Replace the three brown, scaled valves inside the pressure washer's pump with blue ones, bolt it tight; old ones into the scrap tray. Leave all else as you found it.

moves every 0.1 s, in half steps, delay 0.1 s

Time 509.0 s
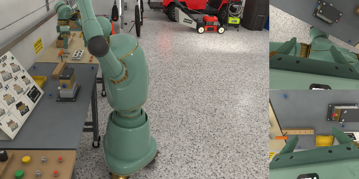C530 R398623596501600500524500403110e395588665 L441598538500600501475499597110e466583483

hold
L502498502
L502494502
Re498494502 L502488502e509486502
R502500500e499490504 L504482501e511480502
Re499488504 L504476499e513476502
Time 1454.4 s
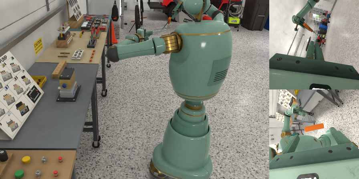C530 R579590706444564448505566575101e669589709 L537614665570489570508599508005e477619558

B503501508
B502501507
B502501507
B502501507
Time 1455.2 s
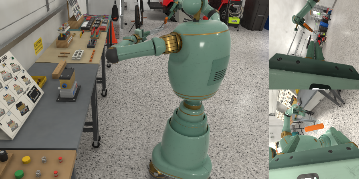C530 R573590706446564446502566575101e662589713 L532614663567489573508599508005e476619554

B501501504
B501500503
B501500503
B501500503
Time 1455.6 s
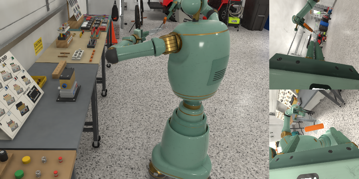C530 R571590706447564445501565576101e660589714 L530614662566489574508599508005e476619552

hold
hold
B500500501
B501501502
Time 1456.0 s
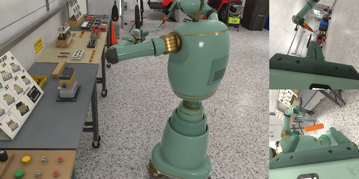C530 R570590706447564445501566576101e659589714 L530614662566489574508599508005e476619552

B502501504
B502501507
B503501511
B505502515
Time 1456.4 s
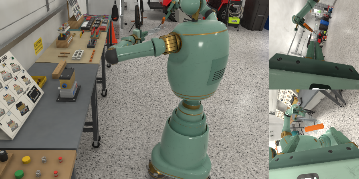C530 R567590706448564444499566576101e656589715 L528614661565489575508599508005e476619550

B506502518
B507502519
B507503520
B507503521
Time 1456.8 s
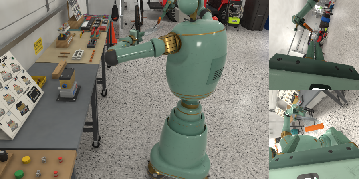C530 R558590704451564441495566575101e647589719 L521614658560489579507599509005e475619545

B507503521
B507503520
B506502518
B505502515
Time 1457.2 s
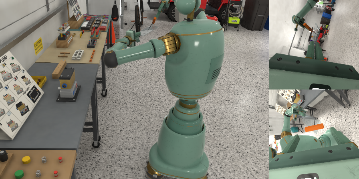C530 R548590702455564438491566575101e636589722 L514614654555489582507599509005e475619538

B504502512
B503501509
B502500505
hold
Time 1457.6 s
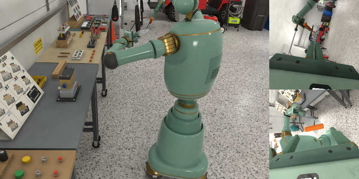C530 R542590701457564437488565575101e629589724 L510614651553489584506599509005e475619533

B501500502
B501501503
B501501505
B502501506
